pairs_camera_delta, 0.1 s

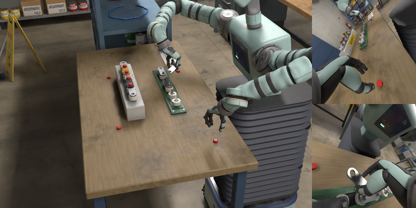R 84 -175 1872, -5 81 58, 87 32 -37, 15, tips 13 19 105, 13 56 105, 6 37 54. L 228 86 1467, 4 84 53, 67 37 -64, 37, tips 13 -15 104, 20 -64 105, 5 -63 105. Base. Camera 936, -4 -85 -53

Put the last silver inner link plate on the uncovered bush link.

R: position x=-1 y=+21 z=-36 rotation rx=-0.1 ry=-8.7 rz=-3.5 grip=-15 thumb thumb_x=+0 thumb_y=+8 thumb_z=-2 index index_x=+1 index_y=-6 index_z=-1 middle middle_x=+0 middle_y=+0 middle_z=+0 | L: position x=+0 y=+0 z=+0 rotation rx=+0.1 ry=+0.0 rz=+0.0 grip=+1 thumb thumb_x=+0 thumb_y=+0 thumb_z=+0 index index_x=+0 index_y=+1 index_z=+0 middle middle_x=+0 middle_y=+0 middle_z=+0 | base forward=+0 left=+0 turn_left=+0.0
